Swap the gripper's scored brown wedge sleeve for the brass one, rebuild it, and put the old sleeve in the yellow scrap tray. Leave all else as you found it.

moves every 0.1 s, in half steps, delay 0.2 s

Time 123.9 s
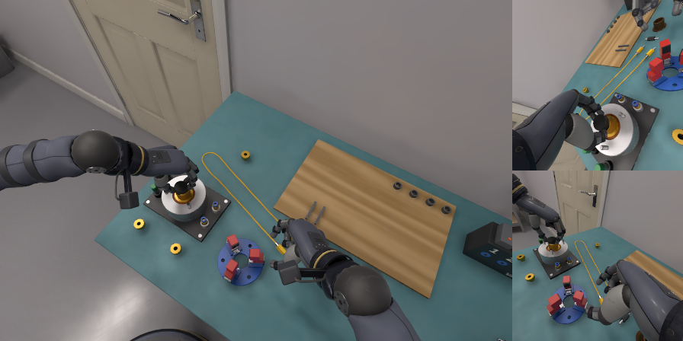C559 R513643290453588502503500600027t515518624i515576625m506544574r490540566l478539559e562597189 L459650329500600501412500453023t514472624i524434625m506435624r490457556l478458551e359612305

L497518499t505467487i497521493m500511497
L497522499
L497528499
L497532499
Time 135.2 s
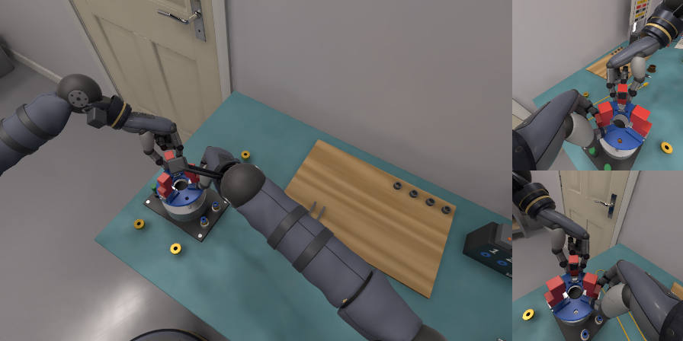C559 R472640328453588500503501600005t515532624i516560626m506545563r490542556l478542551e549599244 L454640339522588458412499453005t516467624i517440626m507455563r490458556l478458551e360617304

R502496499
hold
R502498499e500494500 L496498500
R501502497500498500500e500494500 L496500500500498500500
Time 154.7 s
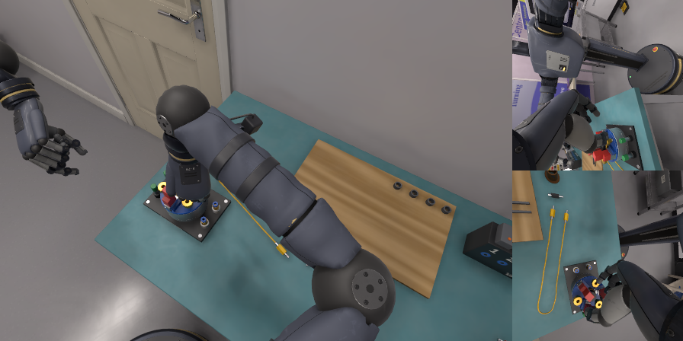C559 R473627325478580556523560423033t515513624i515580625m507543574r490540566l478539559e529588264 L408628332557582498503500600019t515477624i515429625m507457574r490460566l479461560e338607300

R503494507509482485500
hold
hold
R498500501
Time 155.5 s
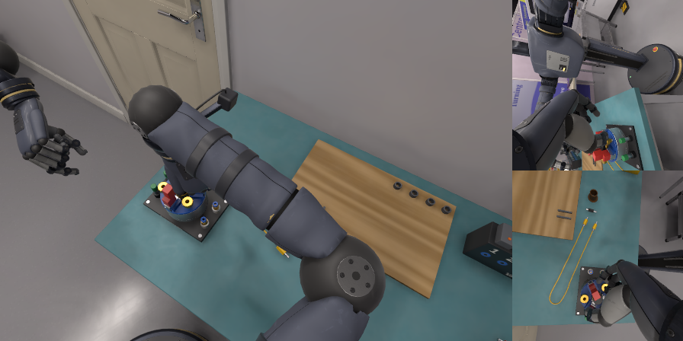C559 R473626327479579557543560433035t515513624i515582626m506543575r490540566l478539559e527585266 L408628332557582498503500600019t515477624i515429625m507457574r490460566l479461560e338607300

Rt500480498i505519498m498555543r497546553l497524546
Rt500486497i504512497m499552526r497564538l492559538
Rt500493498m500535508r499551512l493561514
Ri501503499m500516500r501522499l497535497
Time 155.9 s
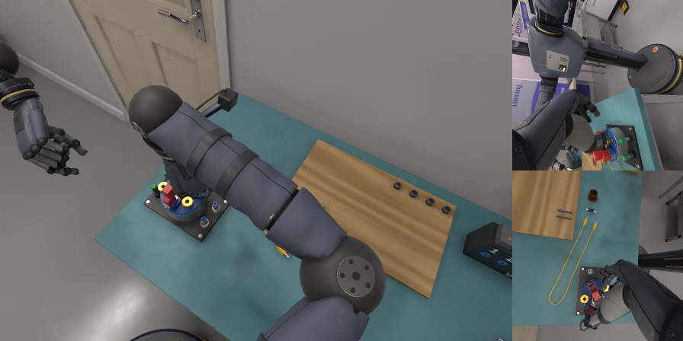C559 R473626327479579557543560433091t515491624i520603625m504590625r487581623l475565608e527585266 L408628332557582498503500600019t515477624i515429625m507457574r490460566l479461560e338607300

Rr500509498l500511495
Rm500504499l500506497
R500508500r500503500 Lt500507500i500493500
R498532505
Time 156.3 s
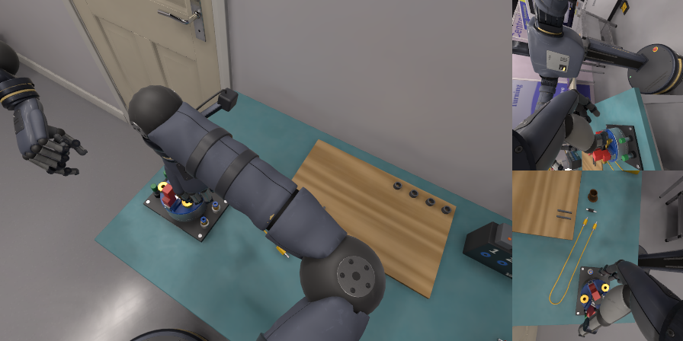C559 R473626327479579557543560433096t515488623i521604625m504606625r487606621l472602603e527585266 L408628332557582498503500600019t515477624i515429625m507457574r490460566l479461560e338607300

R495552509
R493562514
R492558517e491522508
R489544520 L500500500
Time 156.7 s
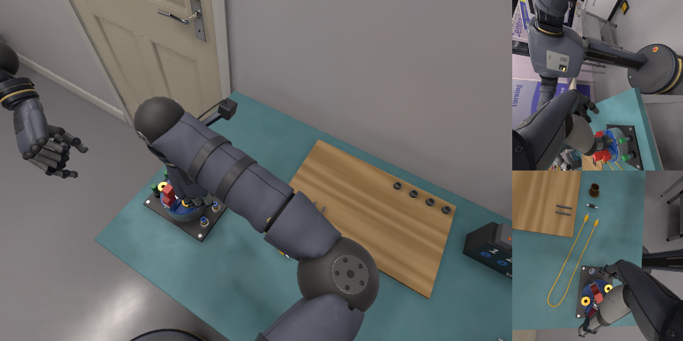C559 R473635329479579557543560432096t515487623i521604625m504606625r488607622l472605602e526590267 L408628332557582498503500600029t515484624i515422625m506457574r490460566l479461560e338607300

R488526518
R493512510
hold
hold
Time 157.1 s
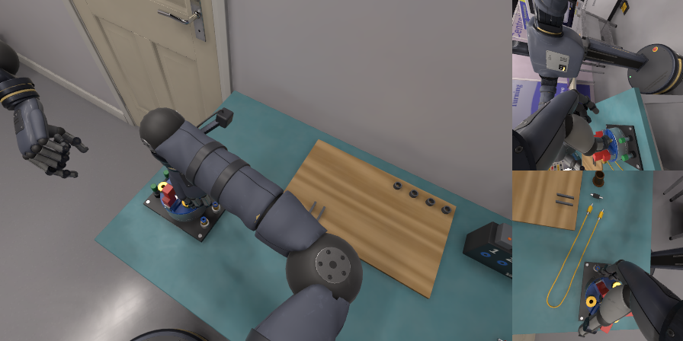C559 R471642333479579557543560432096t515487623i521604625m504606625r488607622l472605602e524593269 L408628332557582498503500600030t515484624i515422625m506457574r490460566l479461560e338607300

hold
hold
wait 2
R474498492
R448498481
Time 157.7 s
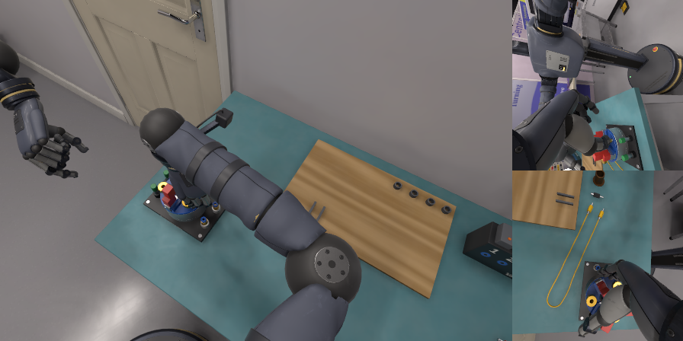C559 R471642333479579557543560433096t515487623i521604625m504606625r488607622l472605602e524593269 L408628332557582498503500600030t515484624i515422625m506457574r490460566l479461560e338607300

R438500473
R431500467r497497501
R429500468r497491503
R441500471m496490502r498496501
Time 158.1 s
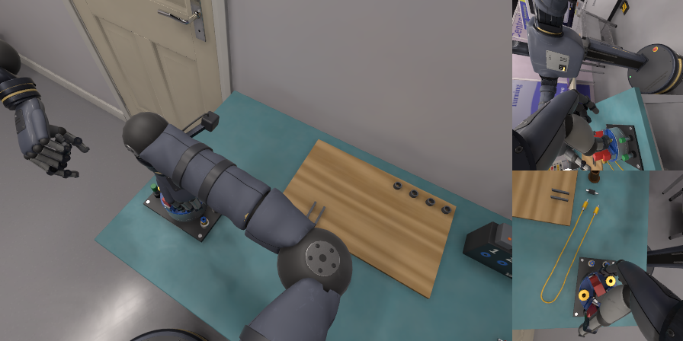C559 R463642328480580557544559433096t515487623i521604625m509612624r490613620l472605602e519593271 L409628332557582498503500600030t515484624i515422625m506457574r490460566l479461560e338607300

R499502483500500504500m498494501r498499500
R568502501i497494502m499499500r499501500e560498467
R594502535i500499500
R574500566i502500500
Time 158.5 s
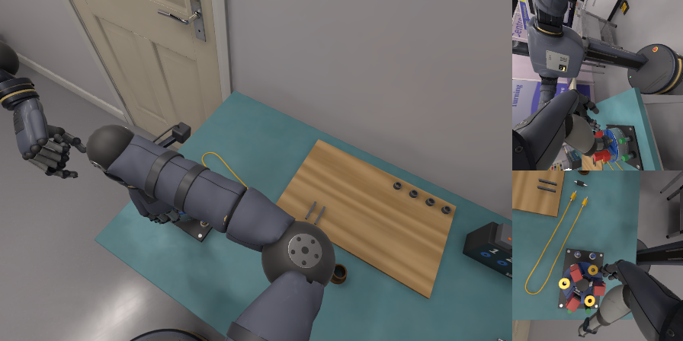C559 R457642323479580556544559432096t515487623i519605624m504605625r487606622l472605602e522593270 L407628332557582498503500600030t515484624i515422625m506457574r490460566l479461560e338607300

R514502542i501504499 L503500501
R459500501
R435498476 L493500499
R431498467r497496501
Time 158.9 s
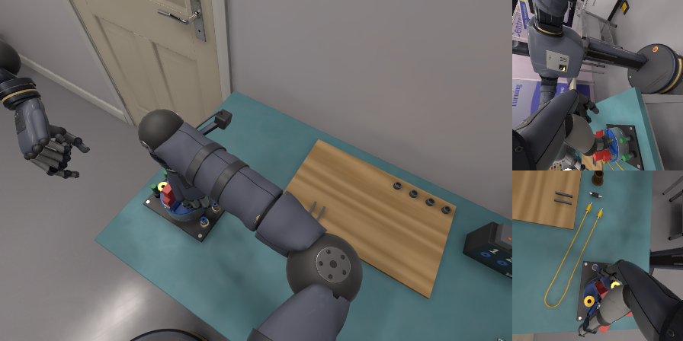C559 R468642332479580556543559432096t515488623i521603625m504606625r489608621l472605602e522593270 L409628332557582498503500600030t515484624i515422625m506457574r490460566l479461560e338607300

R430500465r497490503
R441502469m494490503r498496501
R499502483i496494502m498494502r499500500
R567502499i498493503m500499501e560496467
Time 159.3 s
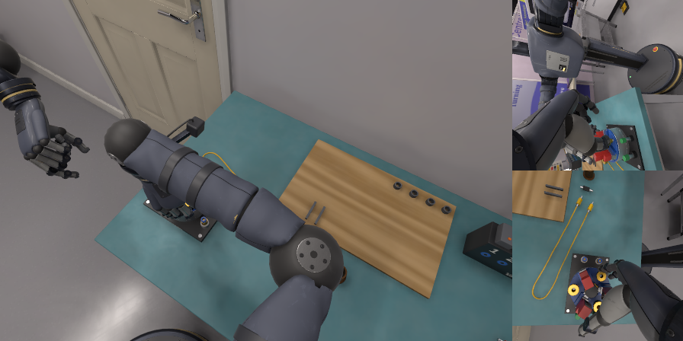C559 R456642324480580556545559433096t515487623i524613621m504608624r488606621l472605602e516593273 L409627331557582499503500600030t515484624i515422625m506457574r490460566l479461560e338607300

R593500534i500498501m501501500
R574500566i502500500
R514502542
R457500501 L495502504
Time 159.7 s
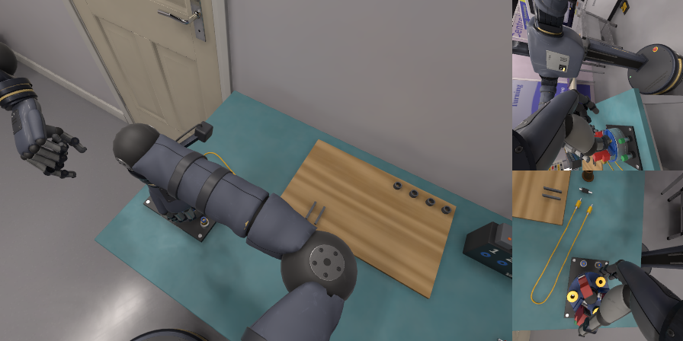C559 R468642328479580557543560433096t515488623i520604625m504606626r487607621l472605602e524593269 L409627331557582499503500600030t515484624i515422625m506457574r490460566l479461560e338607300

R435498476 L494500501
R432498464i500503499r497496502
R430500465r497490504
R439502470i500503499m495491502r498495502
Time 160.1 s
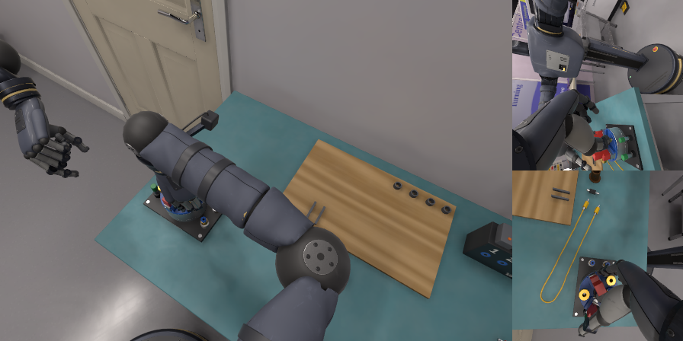C559 R463642329480580556545559432096t515488623i521602625m509611624r490613619l472605602e519593272 L409628332557582498503500600030t515484624i515422625m506457574r490460566l479461560e338607300

R494502481m497492502r498499500
R565500498i497493502m499499500r499501500
R593500533i499497501e551496471
R574502564
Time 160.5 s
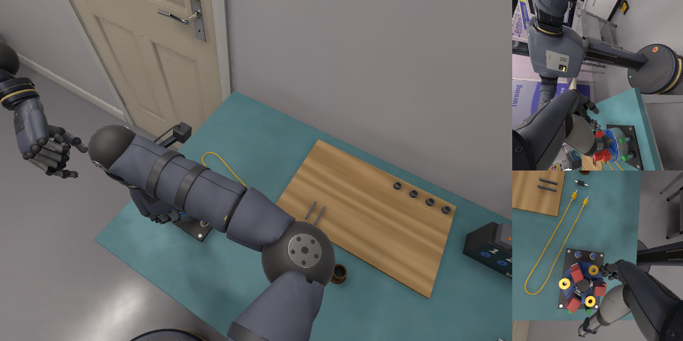C559 R457642323479580556544559433096t515487623i520608623m504605626r487606622l472605602e521594270 L407628332557582498503500600030t515484624i515422625m506457574r490460566l479461560e338607300

R514500542i501501500 L503500501
R457500501 L494502502
R434498474
R430498465r497496501 L498498496
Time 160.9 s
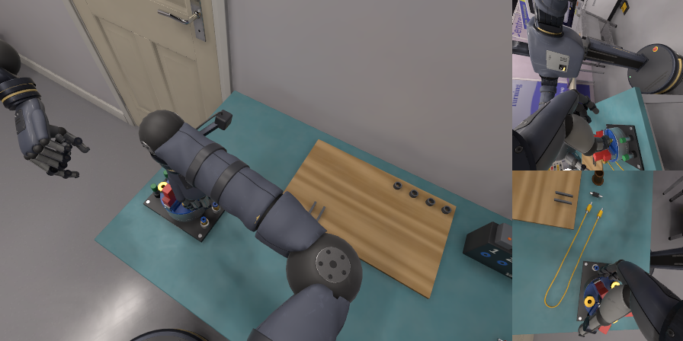C559 R468643332479580557543559432096t515488623i521606624m504606625r489608621l472605602e521593270 L409628332557582498503500600030t515484624i515422625m506457574r490460566l479461560e338607300

R430500465r496490503
R441502469m494490503r498495501
R498502481i495493502m498493502r498500500
R565502500i497492503m500499501r499501500 L496502502
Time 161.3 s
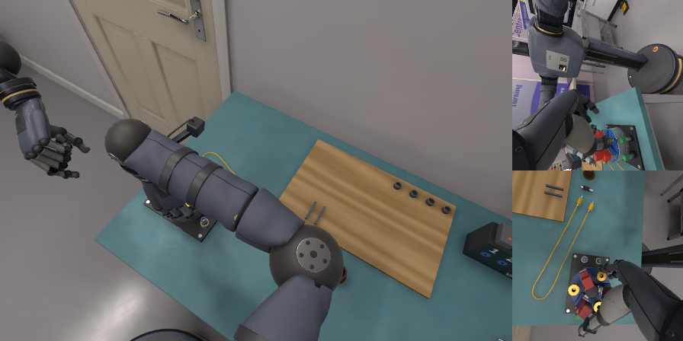C559 R457642325480580556545559433096t515487623i525613621m504609624r489606621l472605602e516593273 L409627331557582499503500600030t515484624i515422625m506457574r490460566l479461560e338607300

R591502534e551500471
R573500562i502498501e514494492
R513500540i501501500 L503500501
R459500501
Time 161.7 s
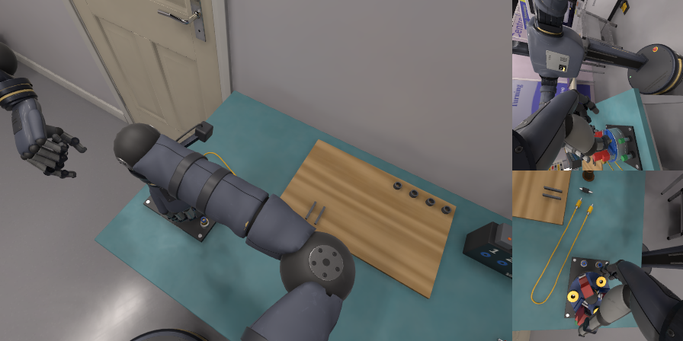C559 R468642328479580557543560433096t515488623i520604625m504606626r487607621l472605602e524593269 L409627332557582499503500600030t515484624i515422625m506457574r490460566l479461560e338607300

R435498476
R430498465r497496502 L498498496
R430500465m497498500r497490504
R439502470m495490502r498495502
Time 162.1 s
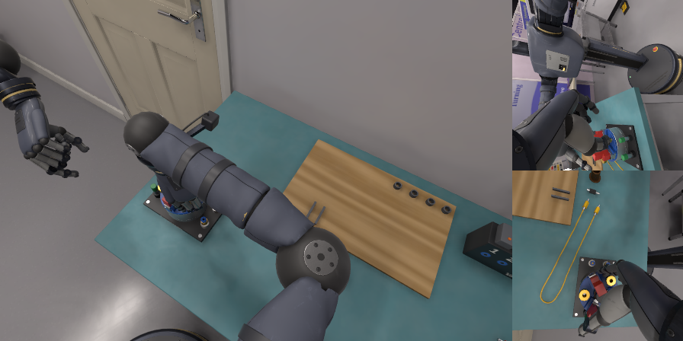C559 R463643329480580556545559432096t515488623i521605624m509612624r490613619l472605602e519593272 L409628332557582498503500600030t515484624i515422625m506457574r490460566l479461560e338607300

R496502482m497492501r499500500 L491502504
R565502500i497492503m499499500
R593500534i500497501m500501500e551496471 L506500499
R575500563
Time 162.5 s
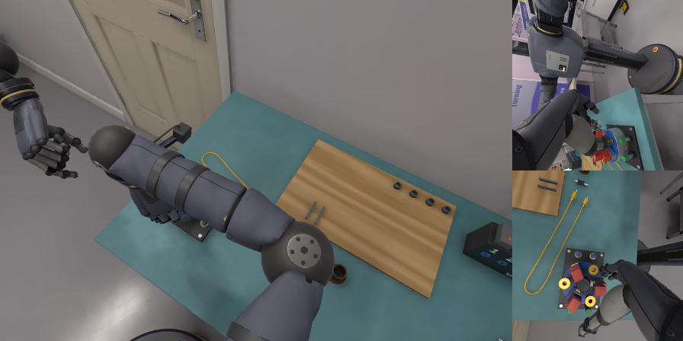C559 R457643323479580556544559433096t515487623i519607624m504605625r487606622l472605602e521594270 L407628332557582498503500600030t515484624i515422625m506457574r490460566l479461560e338607300

R514500542i501502499 L504500500
R457502501
R434500474 L491500500
R431498462 L497498497
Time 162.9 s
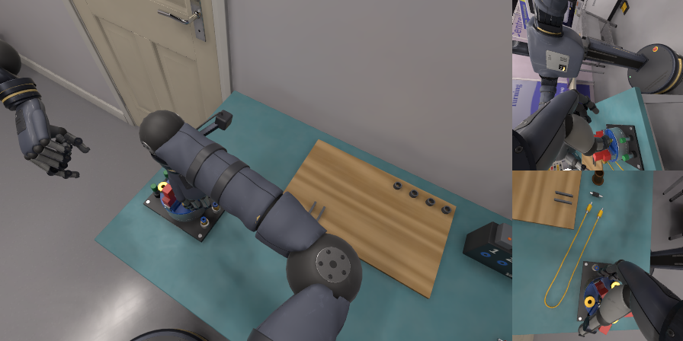C559 R468643332479580556543559432096t515488623i521602625m504606625r489608621l472605602e521593270 L409628332557582498503500600030t515484624i515422625m506457574r490460566l479461560e338607300

R430498465r494490504
R439502470m495491502
R491502480i495498501m496491502r500499500
R558502498i495494502m499498500
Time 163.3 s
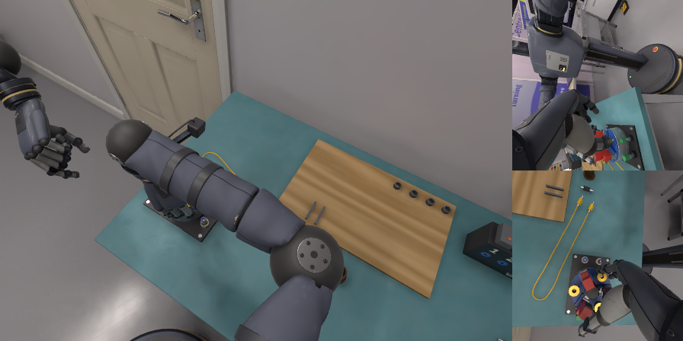C559 R457642325480580556545558433096t515488623i527611622m505609625r487607622l472605602e516593273 L409628332557582498503500600030t515484624i515422625m506457574r490460566l479461560e338607300

R590502537i499498501m500501500r500501500e551498471
R579502566e520494487
R541500550i501500500
R507498517i501501500 L496500502
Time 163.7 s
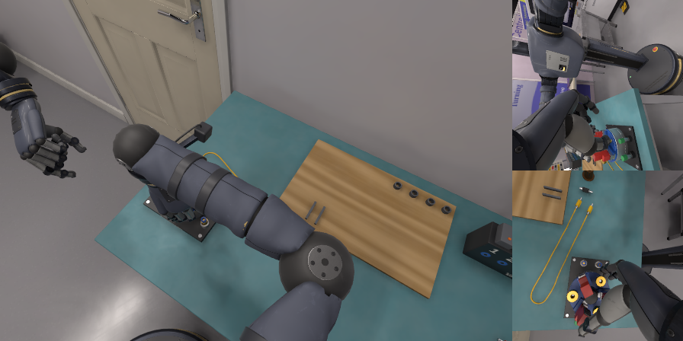C559 R468643329479580557544560433096t515488623i520605624m504606625r487607622l472605602e524593269 L408628332557582499503500600030t515484624i515422625m506457574r490460566l479461560e338607300

R496496500 L496498500
R499498498
hold
hold
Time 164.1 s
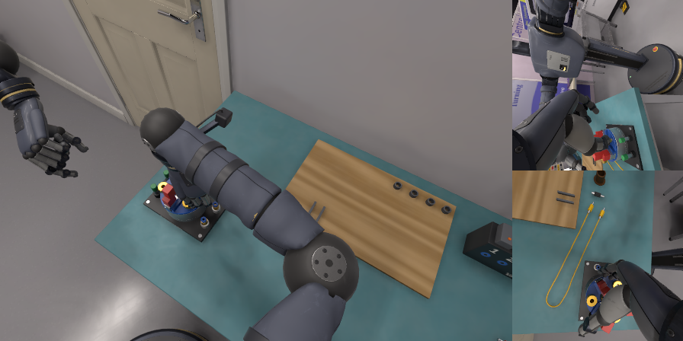C559 R470643333479580557544559433096t515488623i521606624m504606625r487607622l472605602e523593269 L408628332557582499503500600030t515484624i515422625m506457574r490460566l479461560e338607300

R472500490 L498502501
R445500480
R438500473
R433500466
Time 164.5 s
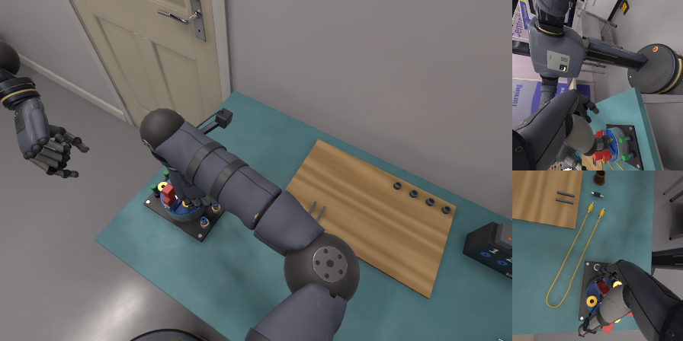C559 R467643332479580557544559433096t515488623i521606624m504606625r490608621l472605602e521593270 L409628332557582498503500600030t515484624i515422625m506457574r490460566l479461560e338608300

R429500468r495490503
R439500470m494490503 L492500501
R502500479i495492503r500499500
R573500497i498493503m499499500r500501500
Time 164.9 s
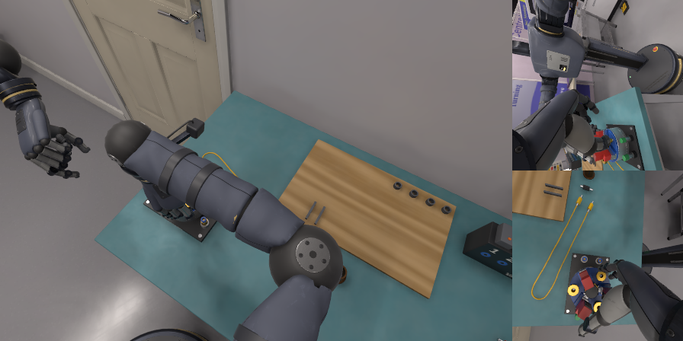C559 R456643325480580556545559433096t515487623i524614621m505609625r487606622l472605602e516593273 L409628332557582498503500600030t515484624i515422625m506457574r490460566l479461560e338608300

R597500532i500498500e553496471 L508500499
R573500562
R513500540i501502499m501500500
R457500501
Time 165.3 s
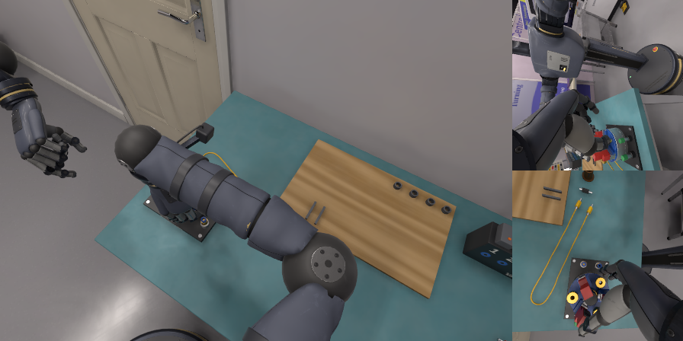C559 R468643328479579557543560433096t515488623i520602625m503606625r487606622l472605602e524593269 L409627332557582499503500600030t515484624i515422625m506457574r490460566l479461560e338607300

R435498476
R433498466r498496501
R433500466r497492503
R441500471502502504500i499504499m496492502
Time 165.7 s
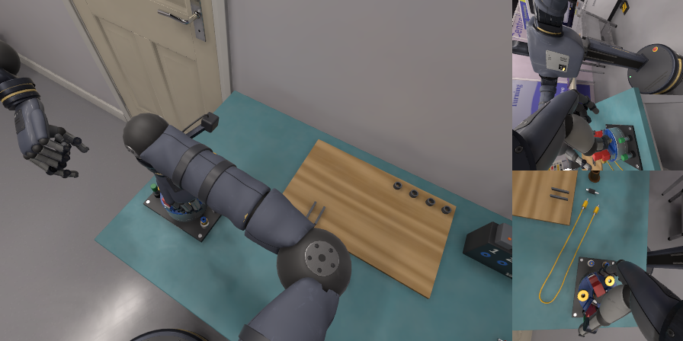C559 R462643328480580556545559432096t515488623i521601626m509611624r488611620l472605602e519593271 L409628332557582498503500600030t515484624i515422625m506457574r490460566l479461560e338607300

R496502480i495499500m497494501r499500500
R560500498i494495502m499499500r500501500 L494500501
R589500533i497498501
R571502563i499499500e512492493
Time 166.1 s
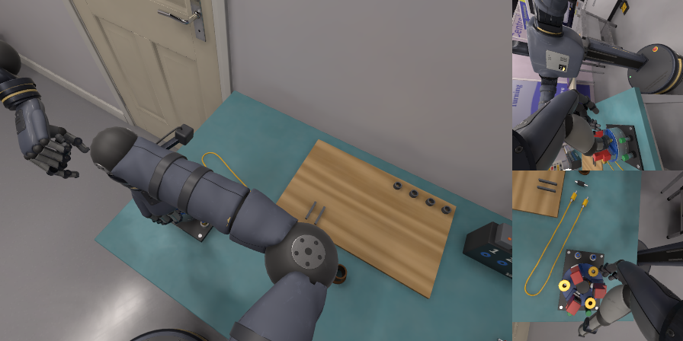C559 R458643323480580557544559433096t515487623i522607624m504605625r487606622l472605602e522594270 L407628332557582498503500600030t515484624i515422625m506457574r490460566l479461560e338607300

R514502542m500501500e488492507
R459498501i501501500
R434498474i501501500
R431498467r497497501
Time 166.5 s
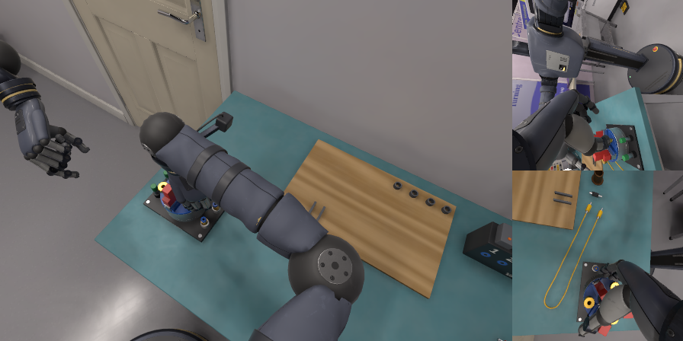C559 R468643331479580557543560432096t515488623i520605624m504606625r488608622l472605602e522593270 L409628332557582498503500600030t515484624i515422625m506457574r490460566l479461560e338607300

R430498465m497499500r497491503
R439500466m493493502r498495501
R497500477m496492502r499499500
R565500498i496493502m499498500
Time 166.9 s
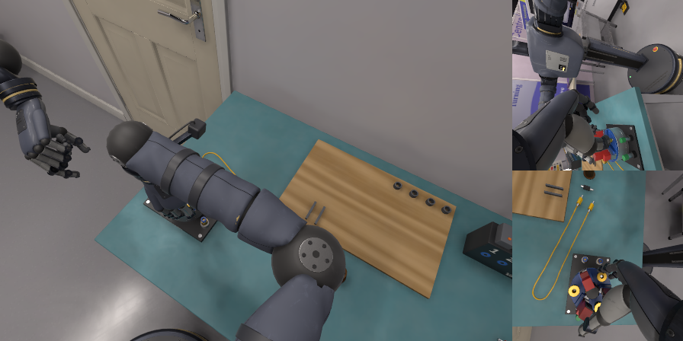C559 R457643324480580557545559433096t515487623i526612622m505609624r488606622l472605602e517593273 L409628332557582498503500600030t515484624i515422625m506457574r490460566l479461560e338607300

R591500534i499498501r500501500
R571500563m501501500
R511500541i501503499
R457500501i501503499e474496516 L494502502
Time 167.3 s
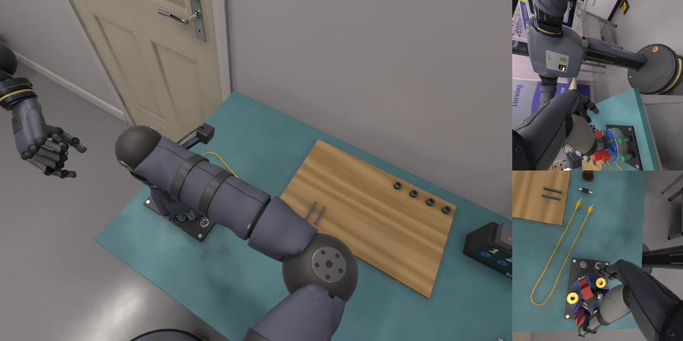C559 R468643328479579557543560433096t515488623i520602625m503605625r487606622l472605602e524594268 L409628332557582499503500600030t515484624i515422625m506457574r490460566l479461560e338607300

R435498476e472492516 L494500501e501498502
R432498464r498496501
R432500464r497491503
R426500460500508504500r498494502
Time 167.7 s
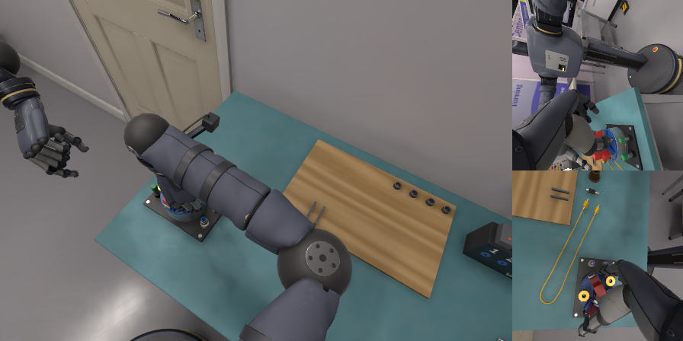C559 R463643329480580557544559433096t515488623i521604625m510608625r489613619l472605602e520593271 L409628332557582498503500600030t515484624i515422625m506457574r490460566l479461560e338607300

R441496465500540504500i496500500m495491502r499499501
R466492471500574504500i494494502m499497500r499501500 L493500499
R492494477499592503500i498499500m500499500
R504494483501594502500m501501500e476498510
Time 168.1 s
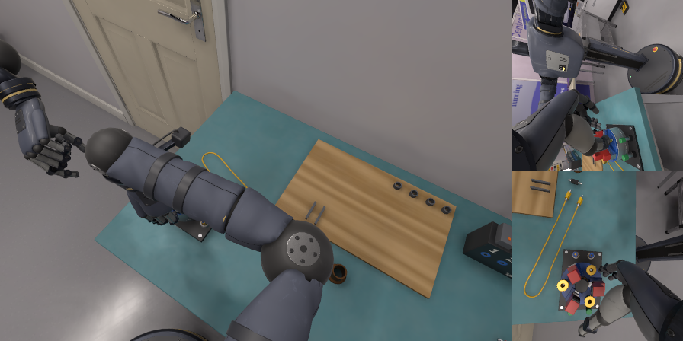C559 R452642321491579560530560426096t515487623i522606624m503606625r487606622l472605602e513594275 L408628332557582499503500600030t515484624i515422625m506457574r490460566l479461560e338607300

R503494488501594502500e481494506 Le503502501
R500494489500594500500i501504499e485494505 L502500499
R499498492500592500500
R501498497500592500500 L498496501
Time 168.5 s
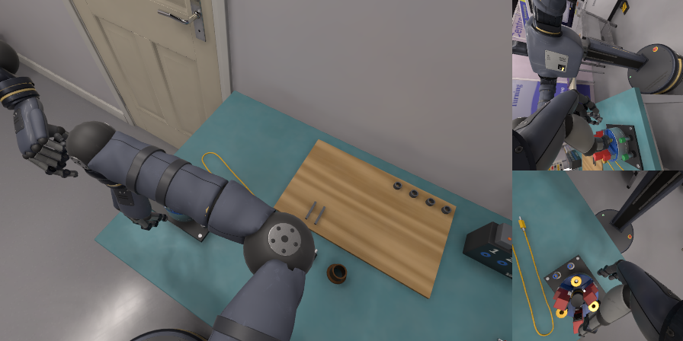C559 R453641318531579552474560424096t515488623i520602626m504606625r487607622l472605602e508593276 L408628332557582499503500600030t515484624i515422625m506457574r490460566l479461560e338608300

R506502499500592500500
R507502501500592500500
R511504506500592500500e506504499
R515506515500586500500e510500498 L500502500e497490499
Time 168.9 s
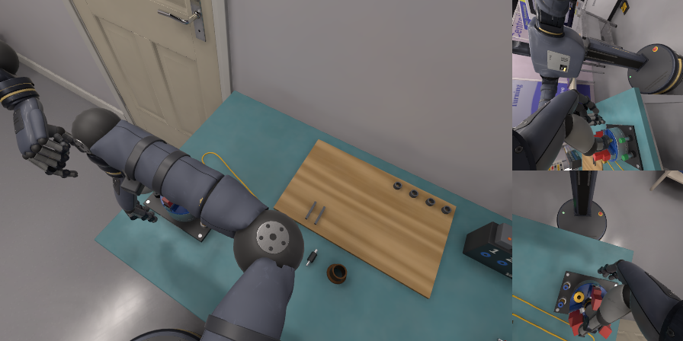C559 R455641316558579520432560458096t515487623i521605624m504606625r487607622l472605602e507594277 L408628332557582498503500600030t515484624i515422625m506457574r490460566l479461560e338608300

R517506534502554499500
R514504553
R506498565501502502500
R507500571r497495502
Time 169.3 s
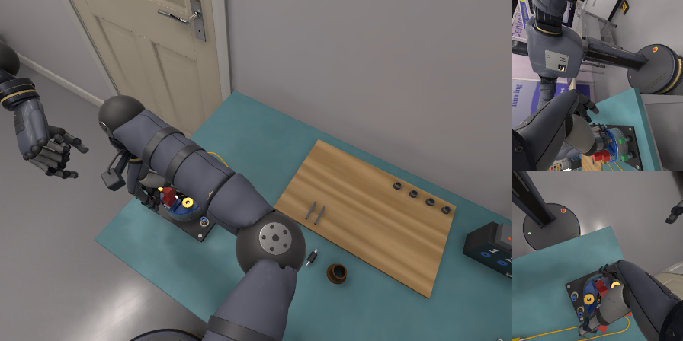C559 R458642320560579489420560496096t515488623i521605624m504606625r490609621l472605602e505594277 L408628332557582498503500600030t515484624i515422625m506457574r490460566l479461560e338606300

R508502573r497492503
R505502561m496491502r499498501
R485504505i495493503m498496501
R463502440m499500500r501501499e531500495
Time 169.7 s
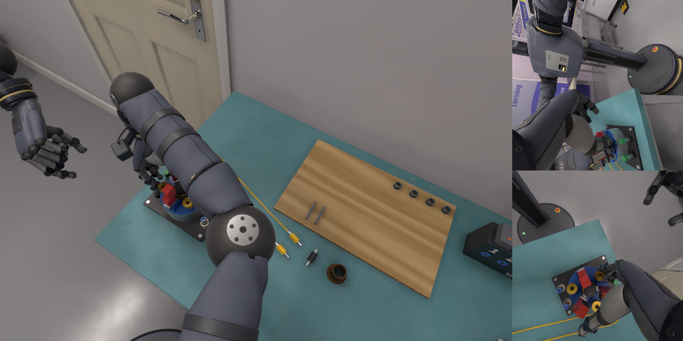C559 R458642334559580489419559495096t515487623i524611622m505607625r487606622l472605602e493594280 L408628332557582499503500600030t515484624i515422625m506457574r490460566l479461560e338606300

R482498414i499500500m500501500
R516496421i500501500
R526498445
R519502468
